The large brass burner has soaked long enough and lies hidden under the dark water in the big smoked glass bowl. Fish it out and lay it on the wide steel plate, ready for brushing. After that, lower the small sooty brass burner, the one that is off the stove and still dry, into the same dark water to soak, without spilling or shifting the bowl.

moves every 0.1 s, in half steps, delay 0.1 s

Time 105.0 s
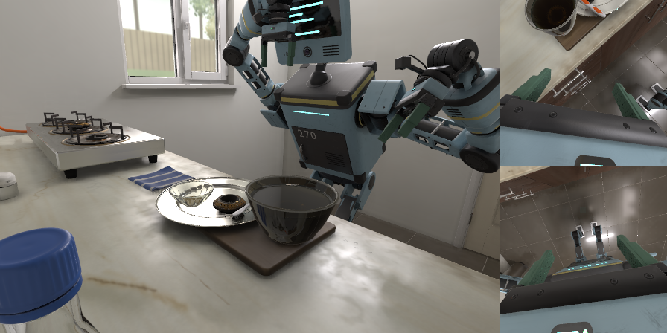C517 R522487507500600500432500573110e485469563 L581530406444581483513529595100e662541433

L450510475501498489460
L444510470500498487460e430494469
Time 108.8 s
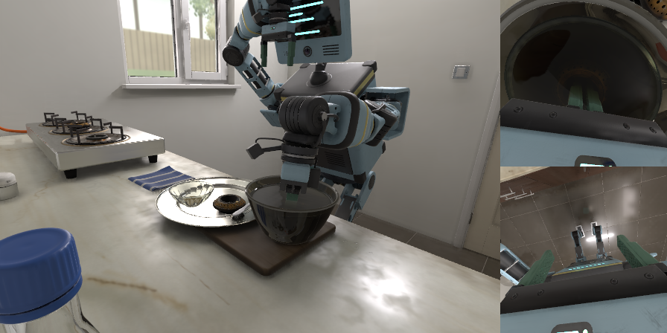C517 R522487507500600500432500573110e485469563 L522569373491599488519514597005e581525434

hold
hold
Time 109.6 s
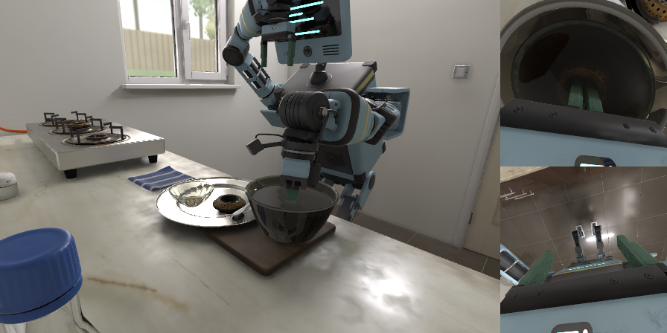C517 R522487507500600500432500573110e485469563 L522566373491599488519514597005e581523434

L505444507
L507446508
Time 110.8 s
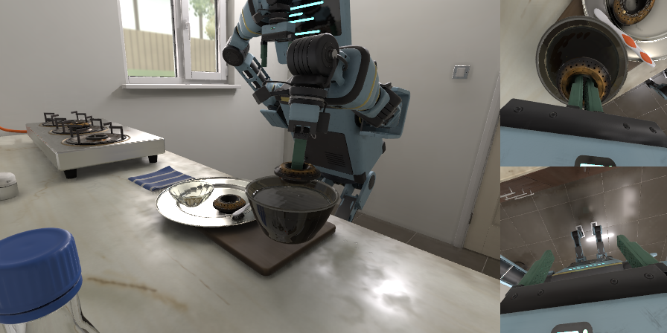C517 R522487507500600500432500573110e485469563 L524544376491599488519514597006e582512434

hold
hold
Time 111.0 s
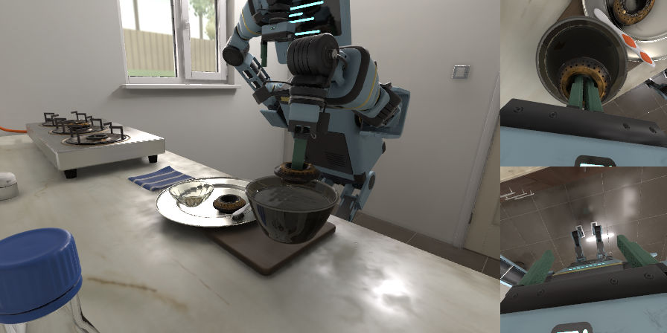C517 R522487507500600500432500573110e485469563 L524544376491599488519514597006e582512434

hold
hold
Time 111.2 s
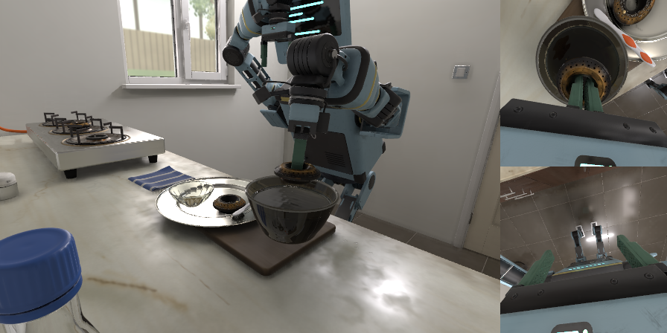C517 R522487507500600500432500573110e485469563 L524544376491599488519514597006e582512434

hold
hold
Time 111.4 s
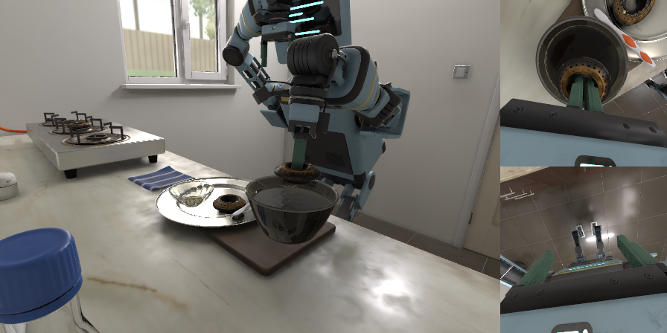C517 R522487507500600500432500573110e485469563 L524544376491599488519514597006e582512434

L489498512
L479500527501500498500
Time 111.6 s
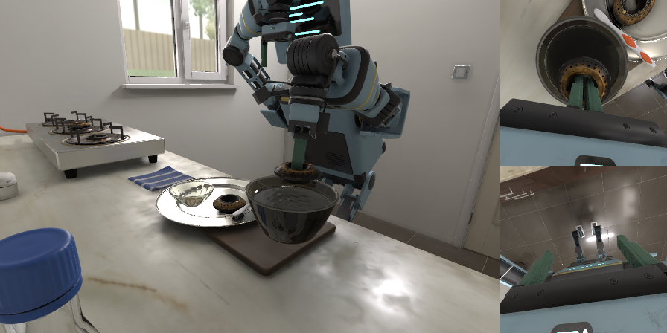C517 R522487507500600500432500573110e485469563 L524544376491599488519514597006e582512434

Re501500498 L465500545503502499500e494502503
L453500559503504499500
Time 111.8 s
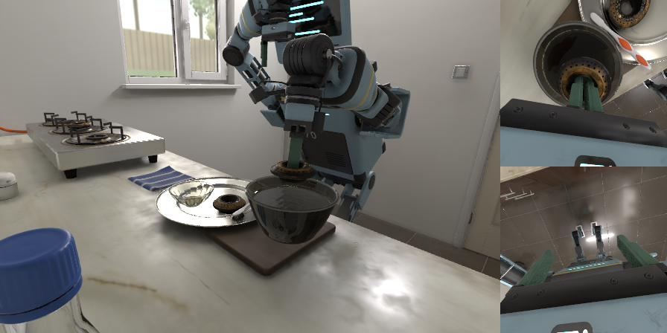C517 R522487507500600500432500573110e485469563 L522544378491599488519514597006e581513435

L444498570503504499500
L439498576
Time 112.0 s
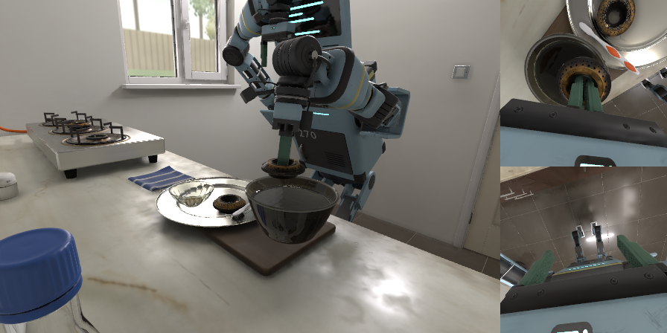C517 R522487507500600500432500573110e485469563 L517544384491599489521513597006e580513435

L435500579503504499500
L437500580503504499500
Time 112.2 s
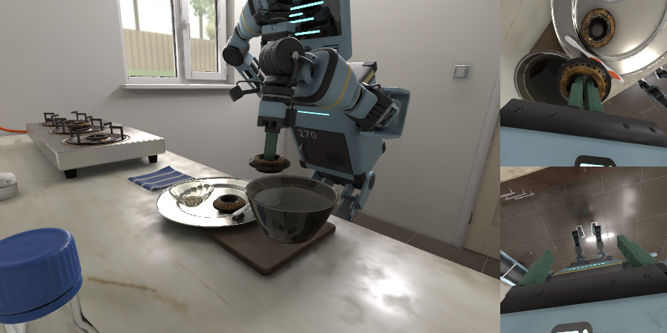C517 R522487507500600500432500573110e485469563 L510544393491599490522512597006e577514437

L437498580504504500500
L436500577504504500500
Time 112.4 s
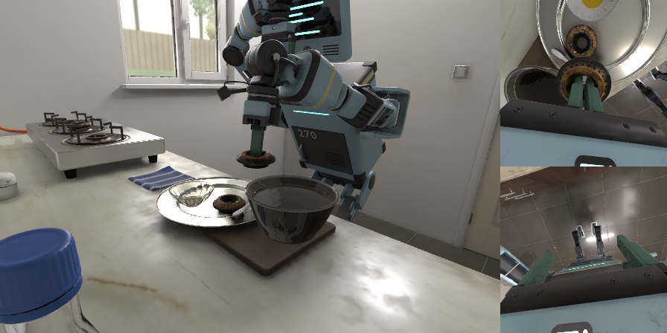C517 R522487507500600500432500573110e485469563 L504544401492599491523511597006e572514440

L441506573503504499500
L445514568503504499500
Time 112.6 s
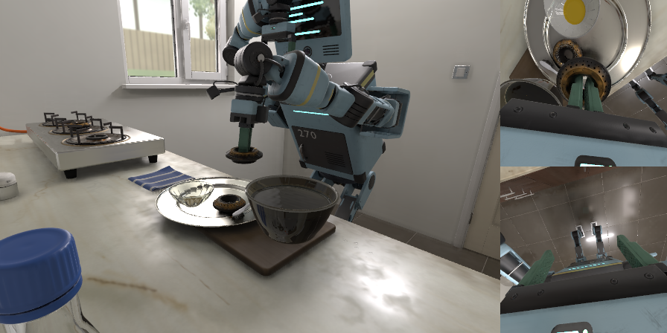C517 R522487507500600500432500573110e485469563 L497544410492599493525509596006e567514445

L457532552503504499500
L470552534
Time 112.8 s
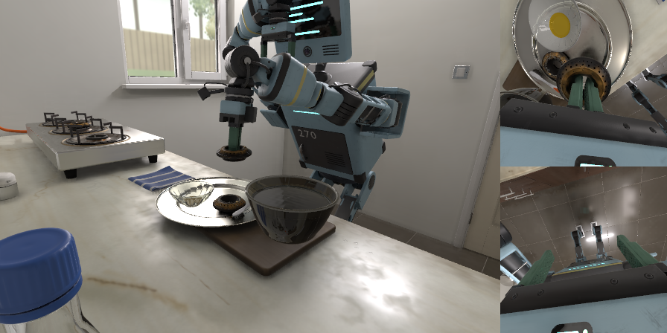C517 R522487507500600500432500573110e485469563 L491546417492599494526508596006e562514450

L485564515
L495566502503502499500
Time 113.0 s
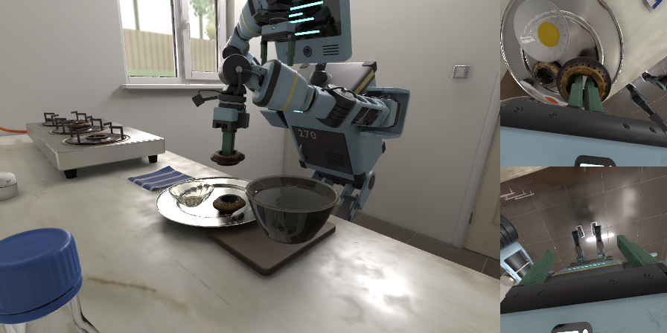C517 R522487507500600500432500573110e485469563 L487551421492600494527507596006e560517452

L497558494
L493548492
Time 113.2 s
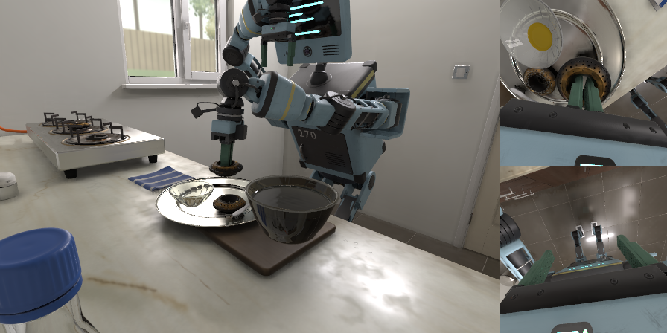C517 R522487507500600500432500573110e485469563 L486558422493600495528507596006e560521451

L494536490
L497528489
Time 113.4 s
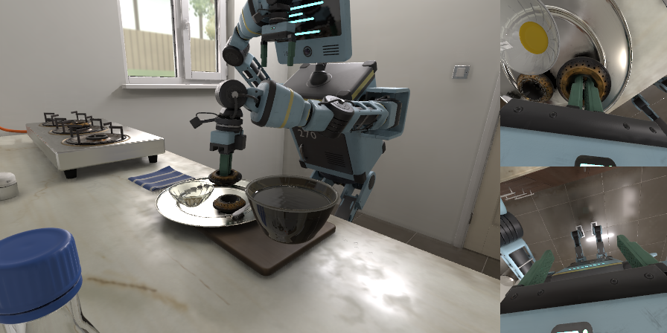C517 R522487507500600500432500573110e485469563 L486564421493600496528506596006e560524452

L498524492
L499518497
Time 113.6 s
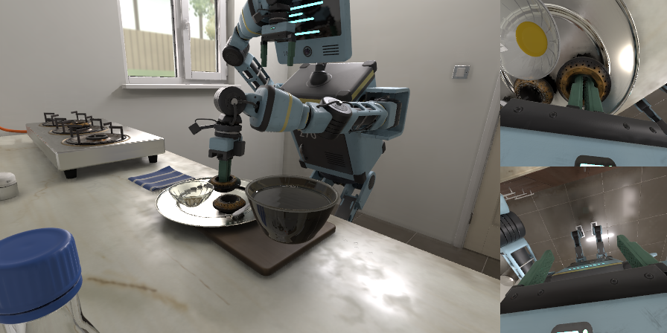C517 R522487507500600500432500573110e485469563 L485567420493600496528506596006e559525453

L499510502
hold
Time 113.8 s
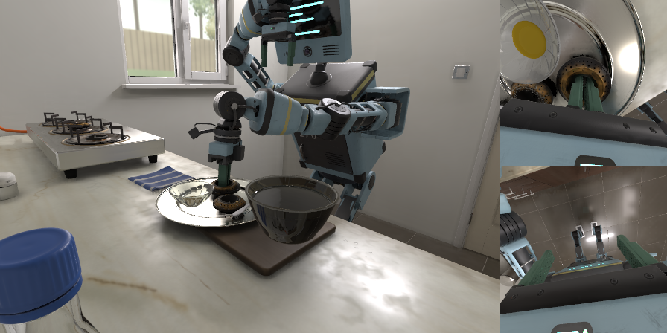C517 R522487507500600500432500573110e485469563 L485569419493600496528506596006e559525453

L500502500
hold
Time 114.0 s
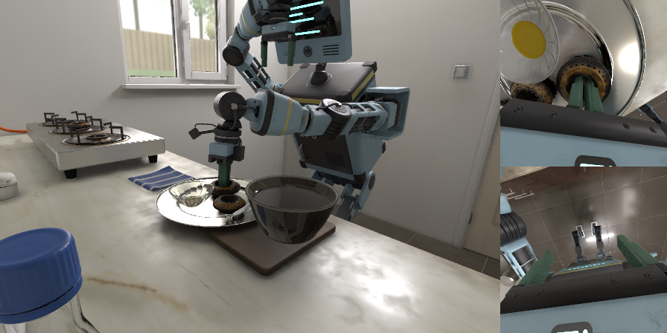C517 R522487507500600500432500573110e485469563 L485570419493600495528507596006e559526453

hold
L500502500500500500494
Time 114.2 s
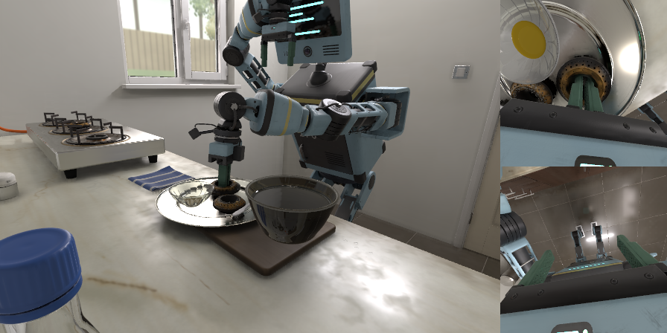C517 R522487507500600500432500573110e485469563 L485570419493600495528507596006e559526453

L500498500
L502484501
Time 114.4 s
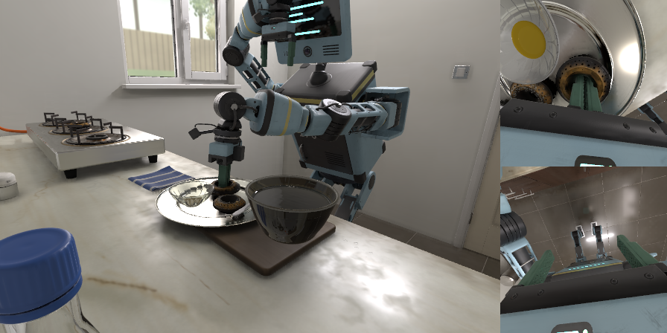C517 R522487507500600500432500573110e485469563 L485570419493600495528507596000e559526453

L504468502
L504454502e503468499
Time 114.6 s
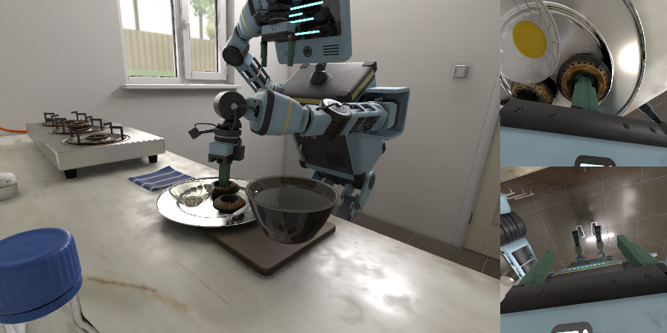C517 R522487507500600500432500573110e485469563 L485569419493600495528507596000e559525453

L505444498500500500540
L516442479500500504540
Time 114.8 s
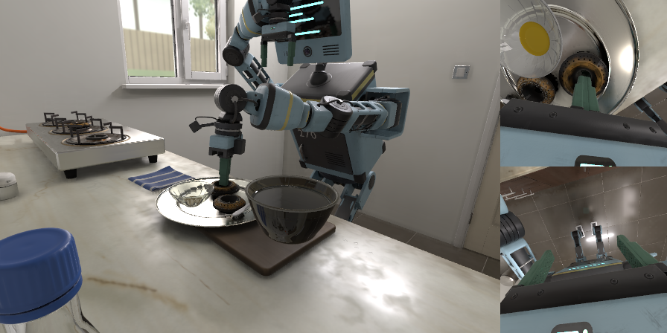C517 R522487507500600500432500573110e485469563 L485564420493600495528507596000e559522452

L523448460502500510540
L528470443503500515540
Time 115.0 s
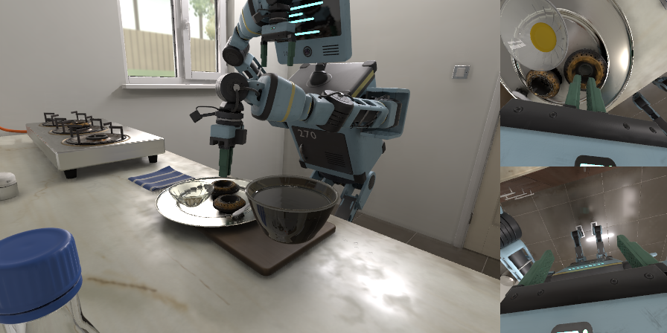C517 R522487507500600500432500573110e485469562 L487557418491599495528507596019e560519451

L525490436503500520540
L525502432502500522540
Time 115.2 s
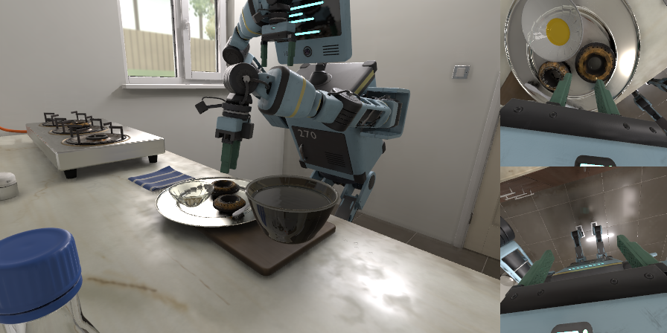C517 R522487507500600500432500573110e485469563 L490553412486599496528508596048e565518447

L524502434501502519528
L522502446501500514500
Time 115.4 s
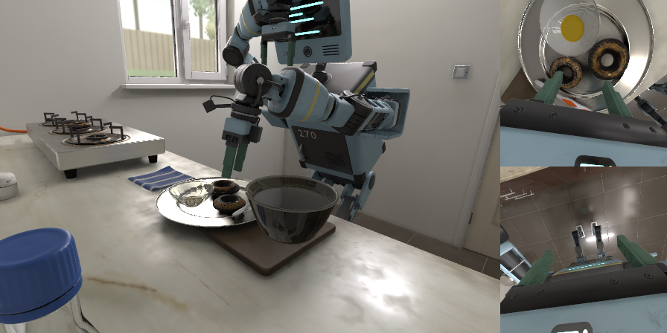C517 R522487507500600500432500573110e485469563 L492554405478597497527509596077e570520442

L515502463501500512500
L508502481
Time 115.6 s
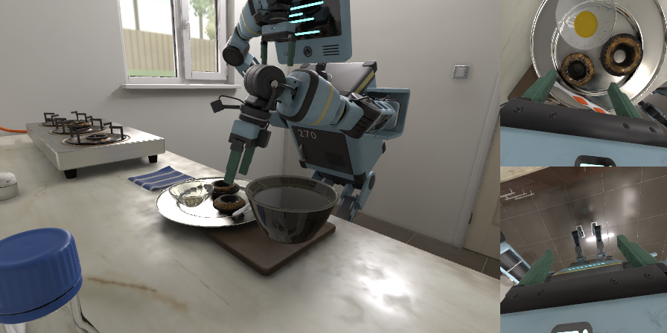C517 R522487507500600500432500573110e485469563 L495554398472596497527510596090e573521439

hold
L498498499
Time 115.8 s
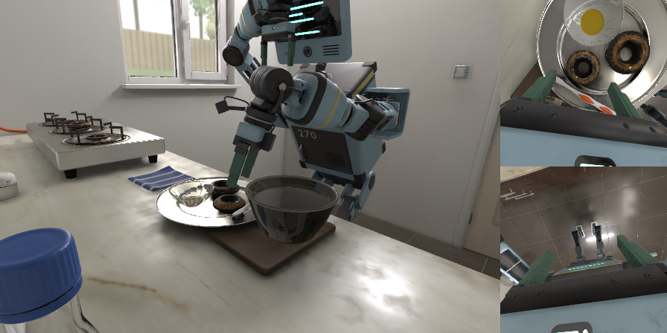C517 R522487507500600500432500573110e485469563 L496554396470595498527511596090e575522438

hold
L500500500
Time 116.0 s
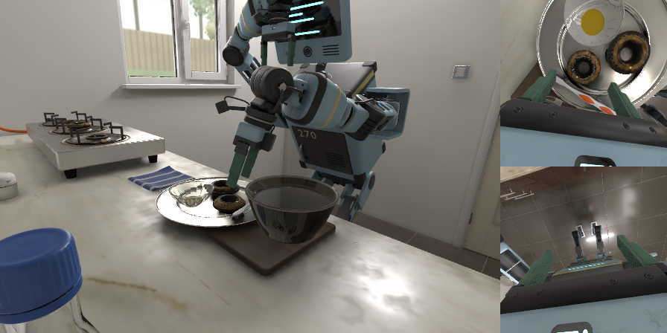C517 R522487507500600500432500573110e485469563 L496554396470595498527511596090e575522438

L500504500
L496514500
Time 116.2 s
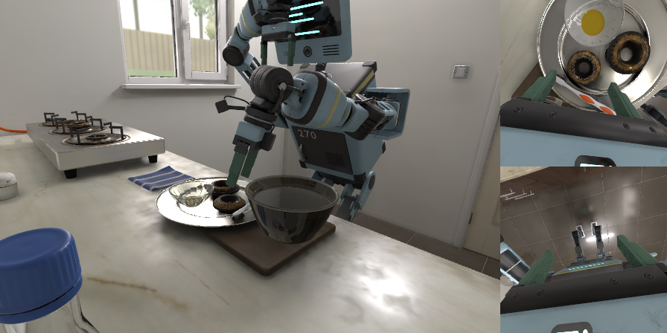C517 R522487507500600500432500573110e485469563 L496554396470595497527511596090e575522438

L490528502
L486540501501500498500
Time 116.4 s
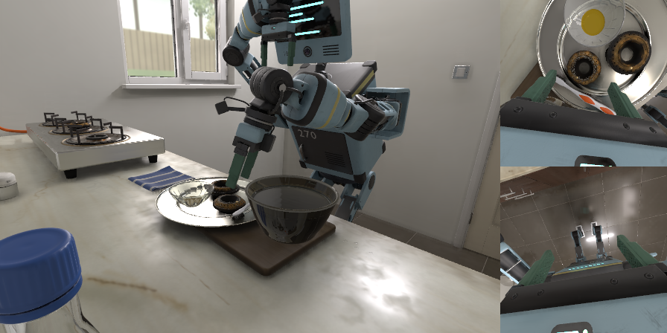C517 R522487507500600500432500573110e485469563 L496555396470595497527511596090e574522438

L485546499
L488540498
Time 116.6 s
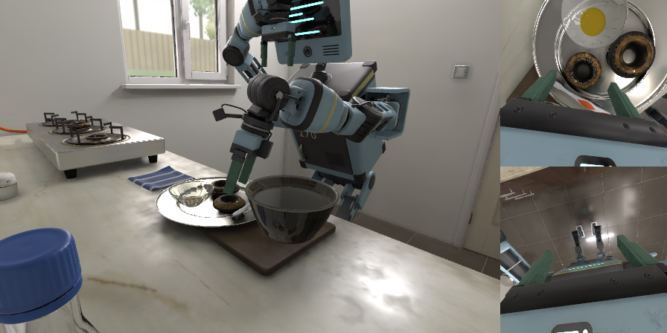C517 R522487507500600500432500573110e485469563 L494559396470595498527511596090e573524439

L491532500
L494526499
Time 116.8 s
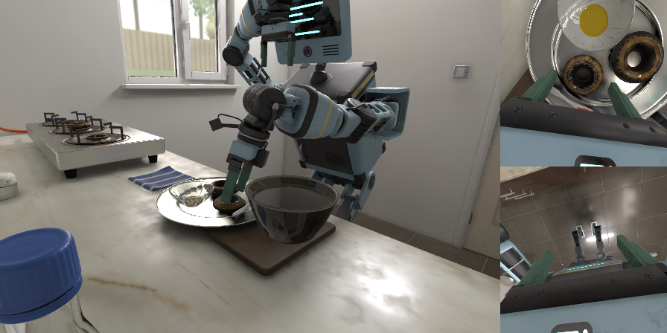C517 R522487507500600500432500573110e485469563 L493564396471596498527510596090e571525441

L493522501
L496512500
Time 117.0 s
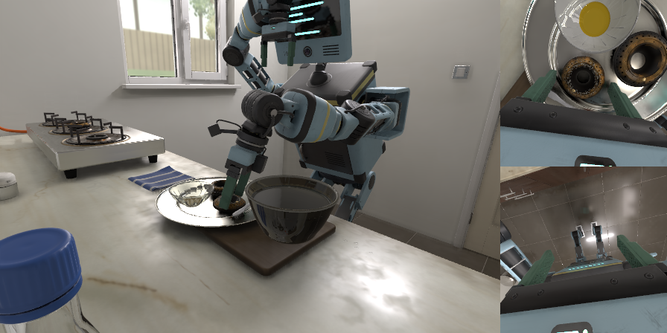C517 R522487507500600500432500573110e485469563 L492567396470596498527510596090e570526441

L498504499
hold
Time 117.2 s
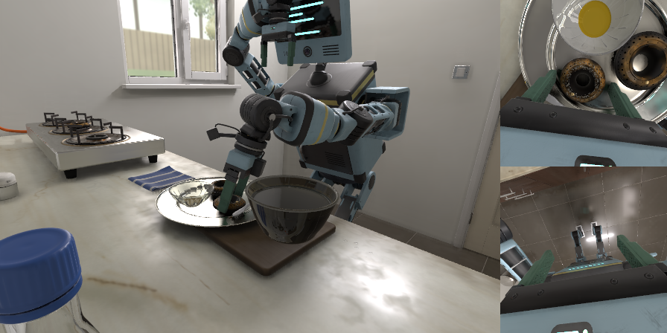C517 R522487507500600500432500573110e485469563 L491568396470596498527510596090e569526442

L500500500500500500460
L500500500500500500460
